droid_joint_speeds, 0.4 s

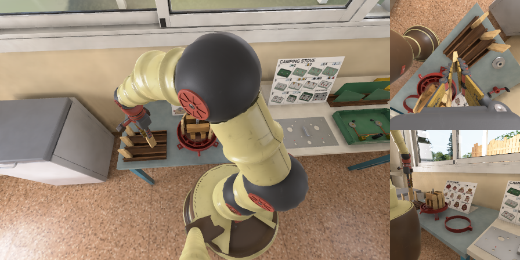R joints -31 0 33 102 1 44 91, 446 251 1012, 0 1 -100, 87 49 1, 10. Torso joints 234. Base. Camera 36 170 1706, 44 -18 -88, -38 -93 0

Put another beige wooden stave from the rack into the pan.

[0.41, -0.26, 0.03, 0.27, 0.00, -0.05, -2.05, 1.00, 0.000, 0.000, 0.000, 0.000]
